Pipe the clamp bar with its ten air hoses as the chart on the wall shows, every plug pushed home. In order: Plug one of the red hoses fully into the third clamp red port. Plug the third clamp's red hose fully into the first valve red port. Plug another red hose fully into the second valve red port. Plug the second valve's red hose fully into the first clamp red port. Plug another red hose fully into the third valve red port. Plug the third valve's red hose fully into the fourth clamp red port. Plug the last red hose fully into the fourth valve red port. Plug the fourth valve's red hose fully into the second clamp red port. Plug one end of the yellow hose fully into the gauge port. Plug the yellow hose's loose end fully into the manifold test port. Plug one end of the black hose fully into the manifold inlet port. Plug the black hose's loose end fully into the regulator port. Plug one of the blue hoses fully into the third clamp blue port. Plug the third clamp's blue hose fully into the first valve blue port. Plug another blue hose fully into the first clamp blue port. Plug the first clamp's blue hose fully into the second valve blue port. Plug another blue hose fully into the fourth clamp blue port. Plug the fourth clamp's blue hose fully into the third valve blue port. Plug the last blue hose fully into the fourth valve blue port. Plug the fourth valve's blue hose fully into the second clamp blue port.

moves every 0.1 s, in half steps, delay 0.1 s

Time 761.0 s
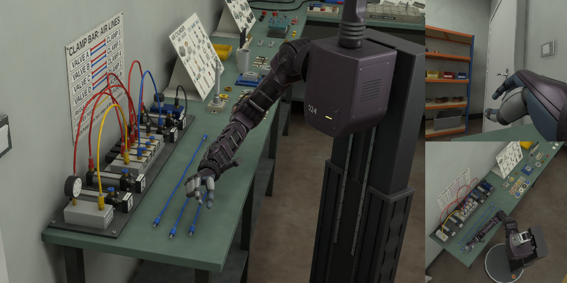C527 R502704566511554417443435450011t513523604i513556605m505537562r492534555l482533550e535685673

R487516483516468559500
R480518490516468559500
R477518496516468559500e460482481
R471516501516470559500
R468514507515470560500
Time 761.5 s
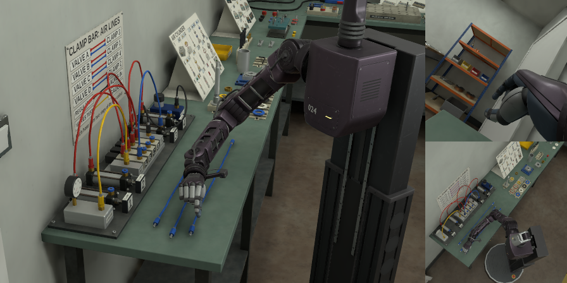C527 R496709564501569427497427431011t513523604i513556605m505537562r492534555l482533550e524680669

R462514513514468559500
R460514516512468558500
R457512521513468557500
R456510527513468557500
R456508532513466557500
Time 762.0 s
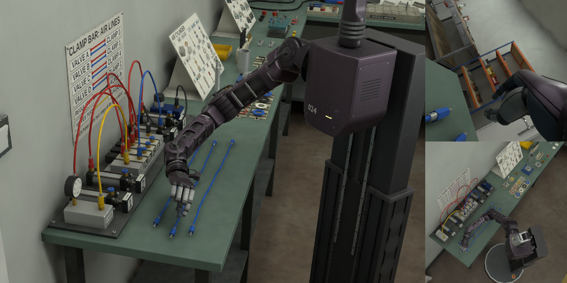C527 R485713569484572433550447431011t513523604i513556605m505537562r492534555l482533550e516675665

R453508535513464557500
R453508540512462554500
R456510543513460552500
R463514543512460547500
R470522543511462544500
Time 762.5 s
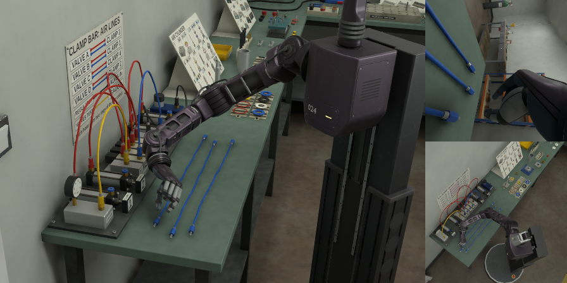C527 R473715580473568432587486452011t513523604i513556605m505537562r492534555l482533550e509670663

R481530533508470530500
R488536521506480517500
R498528508504490509500
R501514503
hold
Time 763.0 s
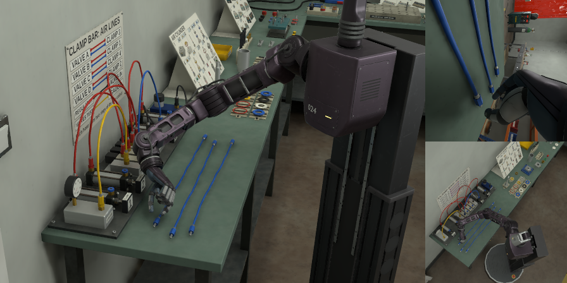C527 R470722585473567430594503467011t513523604i513556605m505537562r492534555l482533550e508670660

hold
hold
R502510497500504500500t500503500i500498500
R503524495500508500500t501508498i501494498m500500498r500500499l500500499
R505528496t500499500i499500500m499500500r499500500l500499500
R504524498500504500500t500497501m500500501l500499500
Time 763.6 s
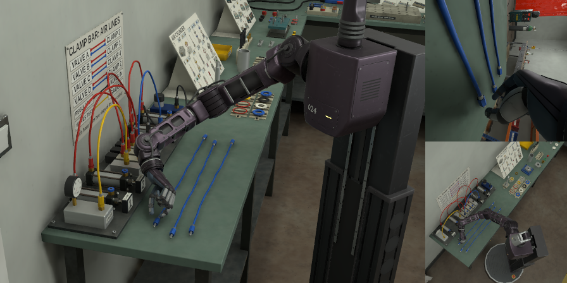C527 R470725584471567432593503463005t513527604i513552604m505537561r492534555l482533550e509671659

R503518499i499504501m500500501r500500501l500500501
R503514499
hold
R503502499
Rl500500499
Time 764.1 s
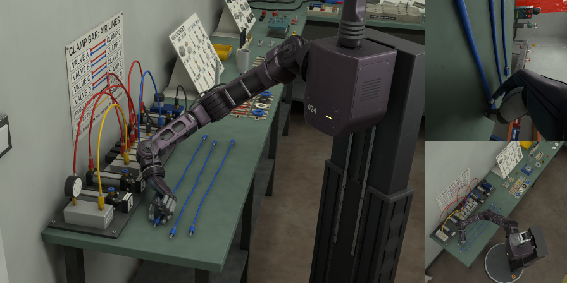C527 R470729584470567432593503462011t513523605i513556605m505537562r492534556l482533550e510673658

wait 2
R501502498t500507499i500496500
R501504498
hold
R500504500t500504500i501495500
Rt500500499i500498500
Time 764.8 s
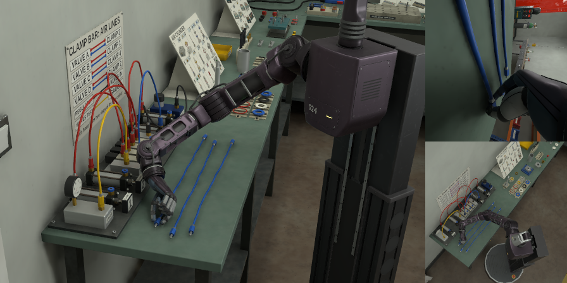C527 R470729584470567431593503462005t513528604i512554606m505537562r492534556l482533550e510673657

Rt502515495i503483494m500500499r500500498l501500499
R501498498t503528486i506470485m500500497l501500498
R501492498t506536478i509462475r500500497
R501480498t505535478i508465477m500500497l501500498
R501470498t503529484i506470483m500500497r500500498l501500498
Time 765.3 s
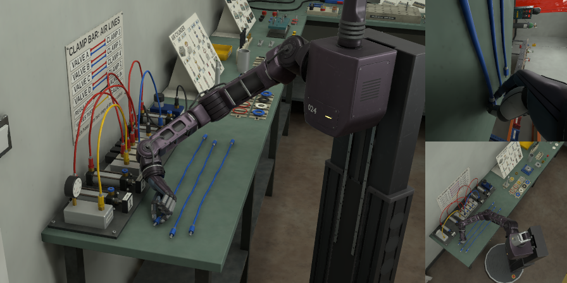C527 R470727584470567432593503462000t514531603i513551604m505537559r492534553l483533548e510672659

R503476499t501521490i504478490r500500498
Rt500515494i503483494m500500497r500500498l500500498
Rr500500498l500500498
Rm500500498r500500498
Ri503482493m500500498r500500498l500501498
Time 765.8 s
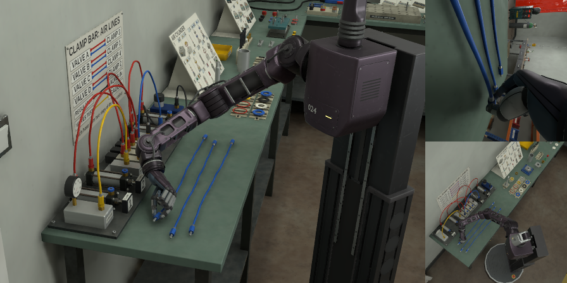C527 R470725584470567432593503462001t514530604i514551605m505537555r492533550l483533545e509671660

Rl501499501
Rt500517493i502483493
Rm500500499
hold
hold
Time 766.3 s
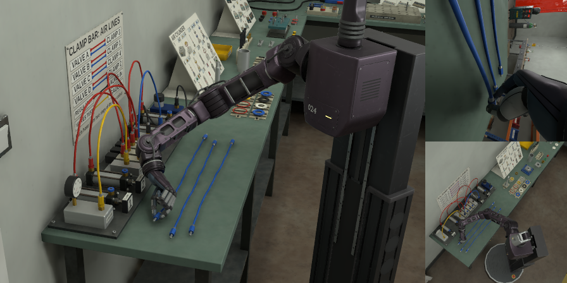C527 R470725584470567432593503462001t514531604i513551605m505537553r492533549l483532546e509671660

hold
hold
hold
hold
hold
R503486499509496508500
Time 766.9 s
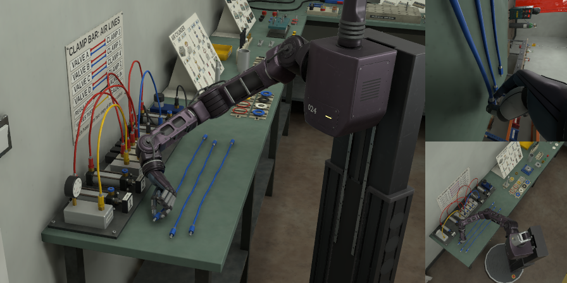C527 R470725584470567432593503462001t514531604i513551605m505537553r492533549l483532546e509671660

R503474499520492514500
R504464500530486525500
R508462502537480531500
R511460504539476540500
R512458507534476544500
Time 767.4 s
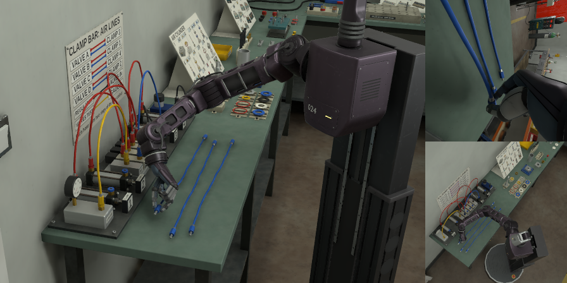C527 R471717585462575446592532480001t514531604i513551605m505537553r492533549l483532546e504662663

R509454512524474549500
R503452518515472553500
R494456522507472555500
R484462523505470554500
R478470522513470552500
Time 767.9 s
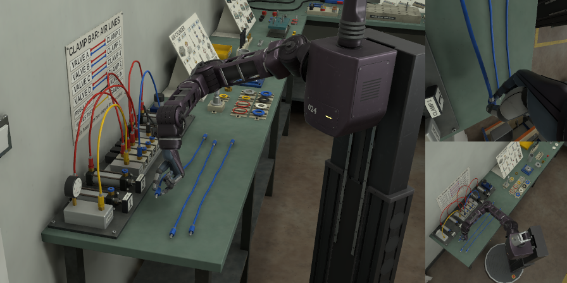C527 R470705590443559443569572506001t514531604i513551605m505537553r492533549l483532546e504653671

R475476518521470550500
R474482517530468548500
R473486514534468544500
R473488514538468541500
R474490512542468539500
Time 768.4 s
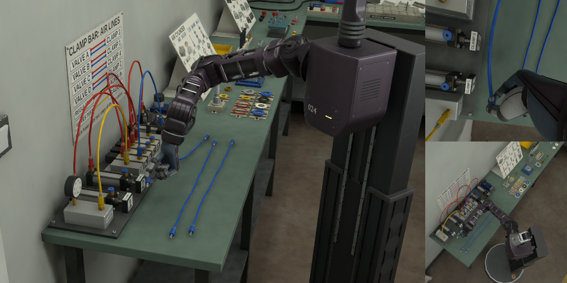C527 R462701595438549440529587541001t514531604i513551605m505537553r492533549l483532546e503651672

R476492513544468535500e484484484
R474492512545468534500e478470482
R474492512546468532500e476462481
R475494511547468530500e477462477
R478494510545470527500e479464476
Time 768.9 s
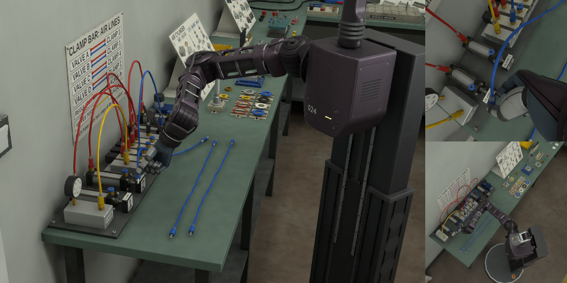C527 R455699598440555442489566574001t514531604i513551605m505537553r492533549l483532546e498644667

R478494510544474524500e480466474
R479496508542476520500e481468473
R480496507543476518500e482468471
R480498507545474518500e483468466
R477498507545474518500e482464459
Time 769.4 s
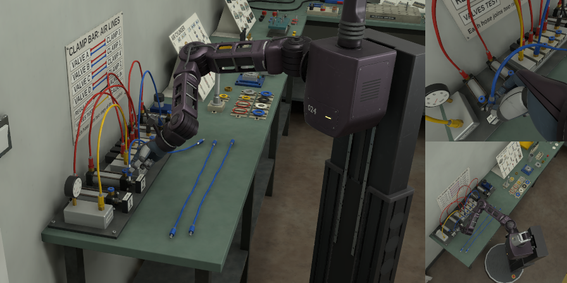C527 R450699601441564451461530587001t515531604i513551605m505537553r492533549l483532546e493636660

R470500508542478516500e485470466
R464502509535482512500
R461510507522490506500
R462514505
R478512501
